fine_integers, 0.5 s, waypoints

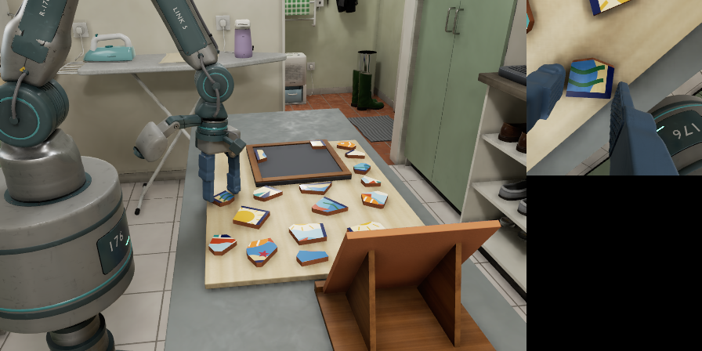R 372 57 894, -8 -8 -99, -72 -69 12, 51. Base. Camera 599 -777 1355, -11 89 -44, 99 12 -2
37207,5664,89439,27856,-11928,-682,5136,0,0,0

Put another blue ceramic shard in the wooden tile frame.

37273,5694,88790,27868,-11922,-665,4136,5,-11,4
